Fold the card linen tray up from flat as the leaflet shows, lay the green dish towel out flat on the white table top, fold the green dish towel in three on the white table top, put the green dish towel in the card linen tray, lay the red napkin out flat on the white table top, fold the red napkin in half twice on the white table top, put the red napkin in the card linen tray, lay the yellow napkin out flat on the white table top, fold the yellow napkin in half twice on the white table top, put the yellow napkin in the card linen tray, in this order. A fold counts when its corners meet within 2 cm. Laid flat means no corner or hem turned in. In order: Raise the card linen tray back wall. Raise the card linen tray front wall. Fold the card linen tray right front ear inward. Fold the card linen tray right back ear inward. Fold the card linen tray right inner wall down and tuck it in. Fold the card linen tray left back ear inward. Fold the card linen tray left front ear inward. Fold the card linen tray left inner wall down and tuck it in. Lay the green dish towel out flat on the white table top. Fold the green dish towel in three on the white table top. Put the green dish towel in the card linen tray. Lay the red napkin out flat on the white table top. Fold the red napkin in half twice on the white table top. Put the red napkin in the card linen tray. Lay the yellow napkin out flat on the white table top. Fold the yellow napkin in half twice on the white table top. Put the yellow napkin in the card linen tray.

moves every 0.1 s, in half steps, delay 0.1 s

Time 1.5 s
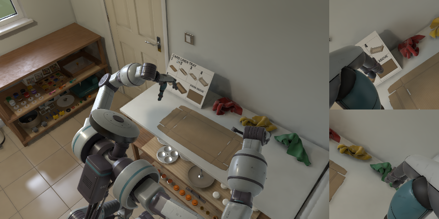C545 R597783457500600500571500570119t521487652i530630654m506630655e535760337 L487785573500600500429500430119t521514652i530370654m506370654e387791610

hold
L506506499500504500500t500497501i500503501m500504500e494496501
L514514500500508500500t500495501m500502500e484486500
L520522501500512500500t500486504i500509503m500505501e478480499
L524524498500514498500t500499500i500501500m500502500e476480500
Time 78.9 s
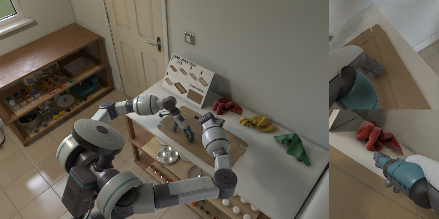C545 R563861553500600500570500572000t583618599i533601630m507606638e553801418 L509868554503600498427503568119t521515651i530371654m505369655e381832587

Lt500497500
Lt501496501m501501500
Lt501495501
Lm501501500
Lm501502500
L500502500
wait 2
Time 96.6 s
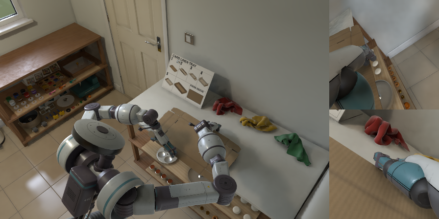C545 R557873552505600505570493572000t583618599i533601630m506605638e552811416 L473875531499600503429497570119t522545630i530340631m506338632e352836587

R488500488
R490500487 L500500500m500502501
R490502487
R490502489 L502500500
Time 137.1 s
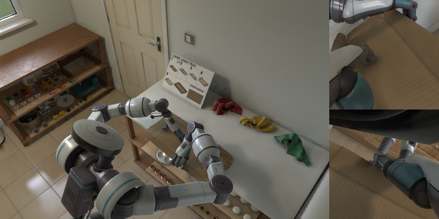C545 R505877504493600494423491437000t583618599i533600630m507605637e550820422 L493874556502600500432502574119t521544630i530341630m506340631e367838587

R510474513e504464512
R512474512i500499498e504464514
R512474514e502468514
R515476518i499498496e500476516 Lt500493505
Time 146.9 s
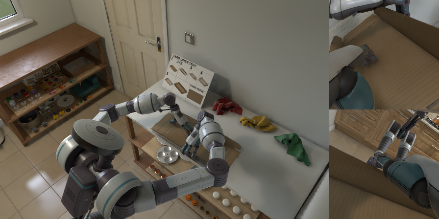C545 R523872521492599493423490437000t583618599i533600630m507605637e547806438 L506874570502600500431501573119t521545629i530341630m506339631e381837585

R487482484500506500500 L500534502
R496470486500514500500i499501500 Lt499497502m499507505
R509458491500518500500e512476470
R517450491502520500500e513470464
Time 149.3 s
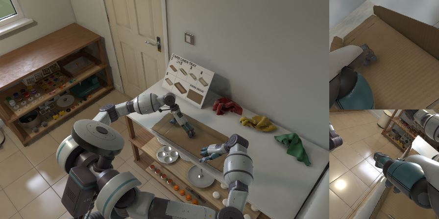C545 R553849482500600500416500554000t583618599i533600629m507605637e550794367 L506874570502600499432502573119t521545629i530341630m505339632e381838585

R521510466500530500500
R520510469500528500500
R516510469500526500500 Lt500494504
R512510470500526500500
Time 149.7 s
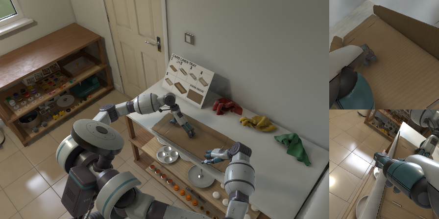C545 R557850475500600499430501571000t583618599i533600629m507605637e546794355 L506874570502600500432502573119t521545629i530341630m506339631e381837585

R510510472500524500500
R510512474500524500500
R511512476500522500500 Lt500494504
R511512476500520502500 Lm500509507
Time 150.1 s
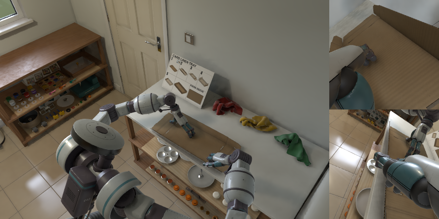C545 R558851469501600499443501582000t583618599i533600629m507605637e542795346 L506874570502600500432501573119t521545630i530341630m506339631e381837585

R510510484502516502500
Lm500510507
R504504501500502500500
Lt501495504
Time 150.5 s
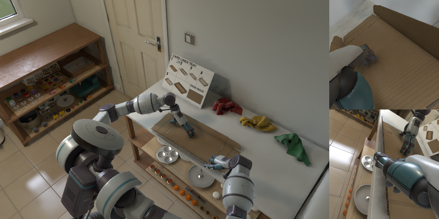C545 R559852466500600500451500587000t583618599i533600629m507605637e539795340 L506874570502600500432501573119t521544630i530341630m506339631e381837585

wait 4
R504504501 Lm499511507
hold
hold
hold
Rt503497501i500501503m500499500 Lt500494505
Rt512475517i497507514m500489496
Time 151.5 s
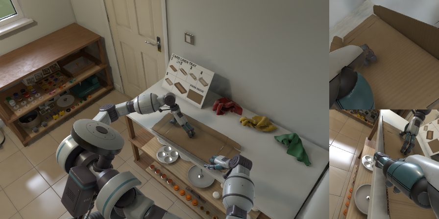C545 R559852465500600500451500587000t583618599i533600629m507605637e539795340 L506874570502600500432502573119t521545630i530341630m506339631e381837585

Rt507436540i493517522m500467483
Rt474403552i492524519m501456467
Rt432395536i492519508m502466466
Rt437429516 Lm500511507
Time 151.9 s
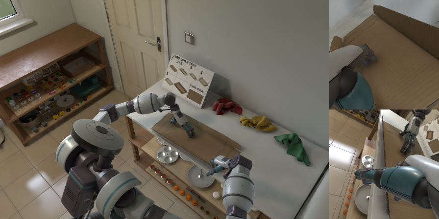C545 R559852465500600500451500587016t591560637i527620652m507573621e539795340 L506874570502600500432502573119t521545630i530341630m506339631e381837585

Rt461462499i497502499m501495490
Rt489485497i499501500m500497493 Lt500493505
Rt491494498m500497495
hold
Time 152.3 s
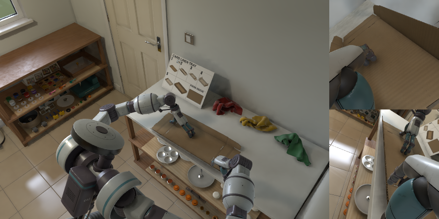C545 R559852465500600500451500587085t528488653i522630653m508556597e539795340 L506874570502600500432502573119t521545630i530341630m506339631e381837585

hold
R509506493 Lm500512507
R515510479
R518512473
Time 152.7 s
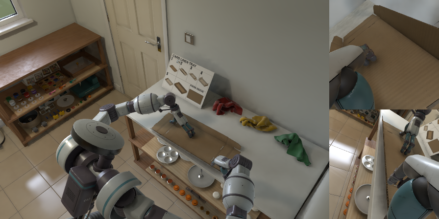C545 R559853465500600500451500587085t521486652i522629653m508554593e539795339 L506874570502600500432502573119t521545630i530341630m506339631e381837585

R516514475
R512518484
R509522493
R506530499
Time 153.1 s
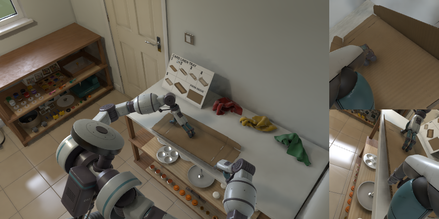C545 R562855459500600500451500587085t521486652i522629653m508554593e536796336 L506874570502600500432502573119t521545630i530341630m506339631e381837585

R504538501
R502544502 Lm499512507
R503542506e503500504
R512532514
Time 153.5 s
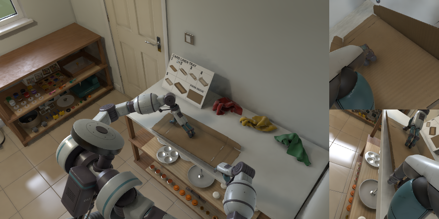C545 R562861459500600500451500587085t521486652i522629653m508554593e536797336 L506874570502600500432502573119t521545630i530341630m506339631e381837585

R522520525
R529504532
R530490536 Lt501492506
R530480538
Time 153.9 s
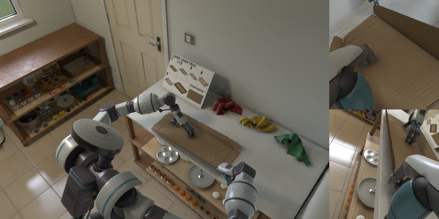C545 R566865462500600500451500587085t521486652i522629653m508554593e539798340 L506874570502600500432502573119t521545630i530341630m506339631e381837585

R524480539
R519480544
R511484547e518490538 Lm500512508
R503486548i499501500
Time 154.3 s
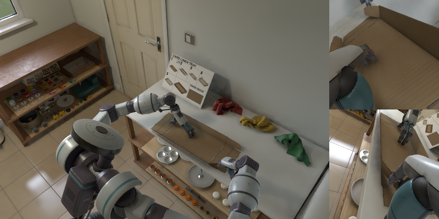C545 R570860470500600500451500587085t521486652i522629653m508554593e543797348 L506874570502600500432501573119t521545630i530341630m506339631e381837585

R497486547
R491488546
R486492543
R482498539
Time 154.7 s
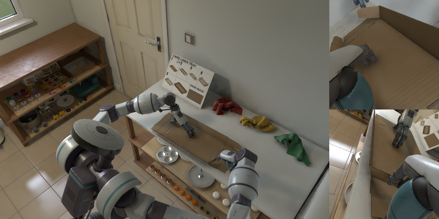C545 R569857479500600500451500587085t521486652i521628653m508554593e546796355 L506874570502600500432502573119t522545630i530341630m506339631e381837585

R479500536i499503499 Lm500513507
R477504532i500504499
R476504530e504492512
R477506524i500503499
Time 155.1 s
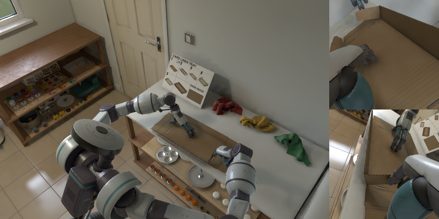C545 R564856486500600500451500587085t521486652i521629653m508554593e548796359 L506874570502600500432502573119t522545630i530341630m506339631e381837585

R477504520i500503499
R476510514
R476508512
R477510510
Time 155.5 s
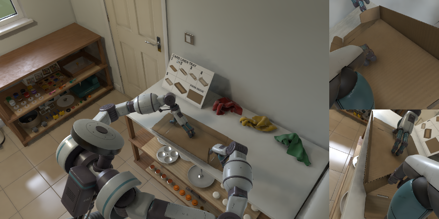C545 R559856489500600500451500587086t521486652i521631652m508554593e548795361 L506874570502600500432502573119t522545630i530341630m506340631e381837585

R479510509i501500500
R487508506 Lt500493506
Lm500513506
Ri500499500
